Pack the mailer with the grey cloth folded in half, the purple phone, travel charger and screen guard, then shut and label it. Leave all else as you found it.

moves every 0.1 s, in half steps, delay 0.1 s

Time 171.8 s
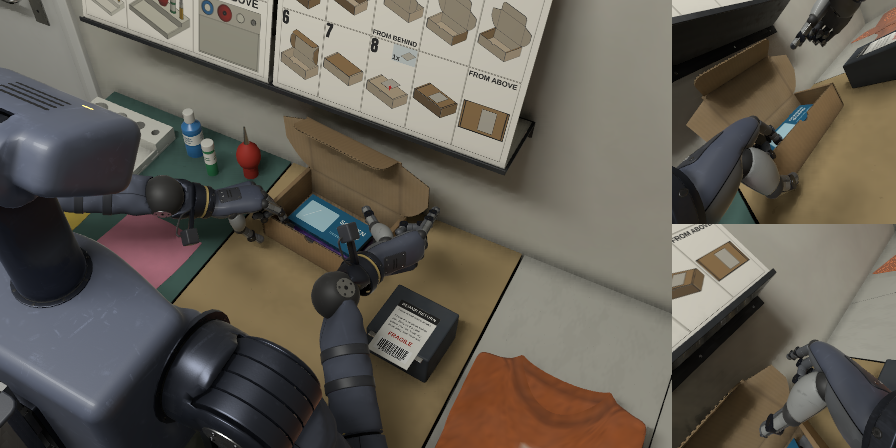C549 R526739461504521598600500496071t515488623i515605624m506543574r490540566l479539559e508751339 L467773480543590506414542470024t514480624i515426625m507457575r490460566l479461560e349718459

L500500484
L500500484
L500498484
L499498486
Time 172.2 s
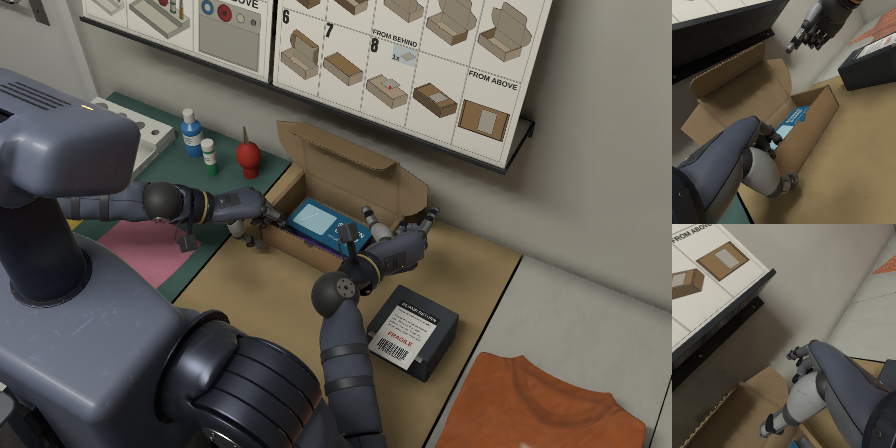C549 R526739461504521598600500496071t515488623i515605624m506543574r490540566l479539559e508751339 L466773477543590506414542470024t514480624i515426625m507457575r490460566l479461560e348720456

L501500491i500500501
L501500494
hold
hold
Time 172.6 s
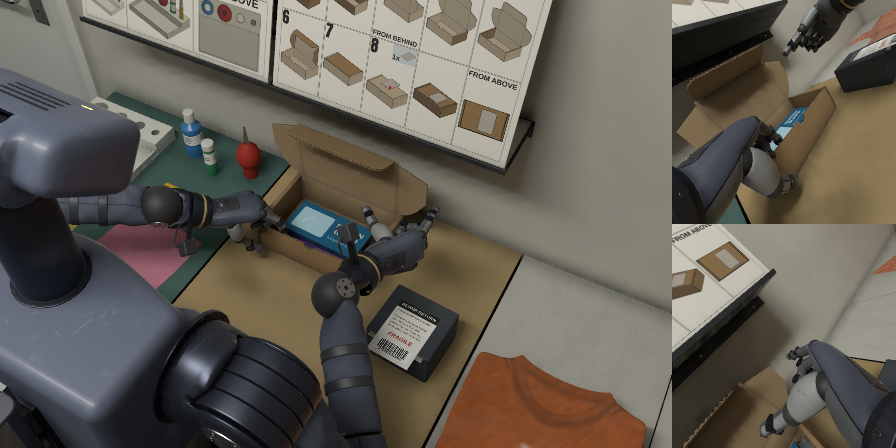C549 R526739461504521598600500496071t515488623i515605624m506543574r490540566l479539559e508751339 L466773475543590506414542470025t514480624i515425626m507457575r490460566l479461560e348721455

Li500502499
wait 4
L500490500
L501480503
L501470503i501501500
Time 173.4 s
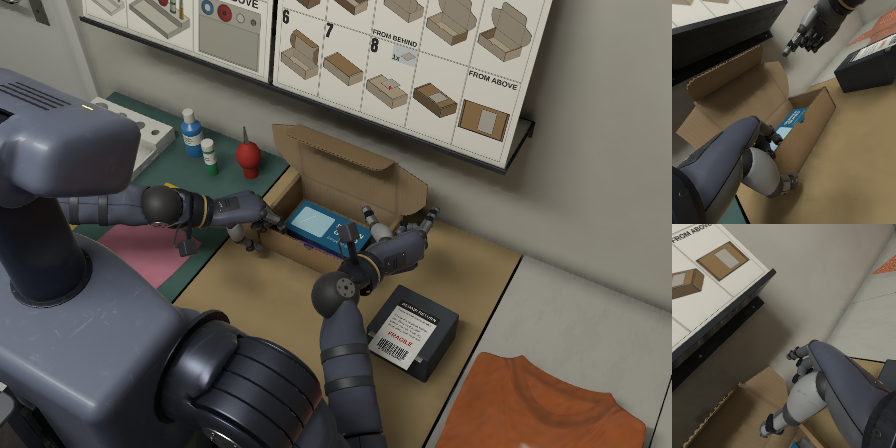C549 R526739461504521598600500496071t515488623i515605624m506543574r490540566l479539559e508751339 L467772475543590506414542470024t514480624i515426625m507457575r490460566l479461560e348721455

L501466503500498500500t500503500i500498500
L501468503495492493500i500497500
L498474503490486485500t501504500i500496500
L497480505487480483500t501503500i500496500
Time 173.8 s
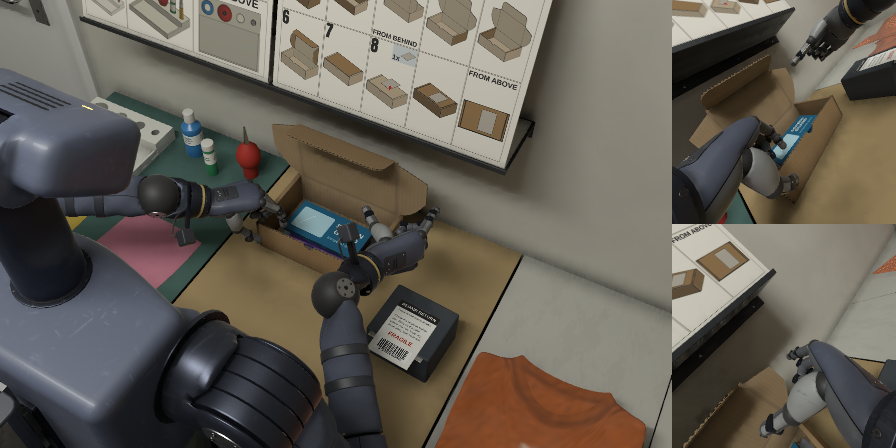C549 R526739461504521598600500496071t515488623i515605624m506543574r490540566l479539559e508751339 L467765475545589505416544467027t514482624i515425625m507457575r490460566l479461560e347720456

L496482507488478481500t500503500i500496500
L493484508486480480500t500504500i500496500
L492486509486480480500i500497500
L492486509488478481500t500504500i500496500
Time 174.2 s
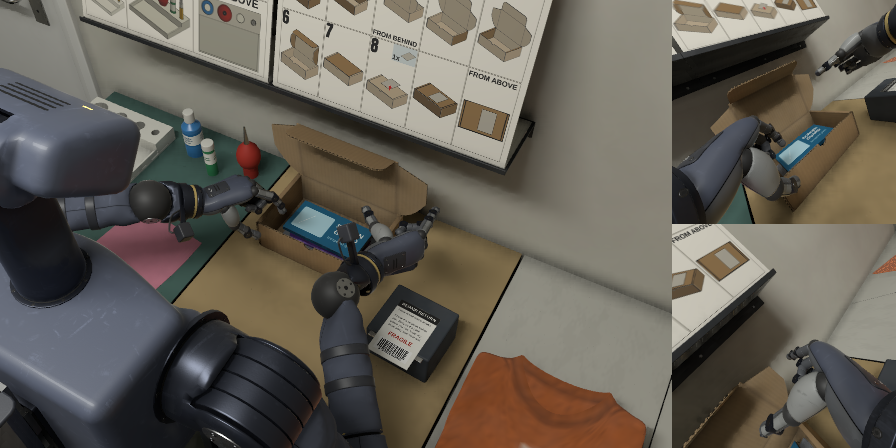C549 R526739461504521598600500496071t515488623i515605624m506543574r490540566l479539559e508751339 L466761477556583504429550450033t515486624i515420625m507457575r490460566l479461560e344727447

L491486508488478481500t500503500
L491488508486480480500t500505500i500496500
L492488509486480480500i500497500
L494488510488478481500t500505500i500496500
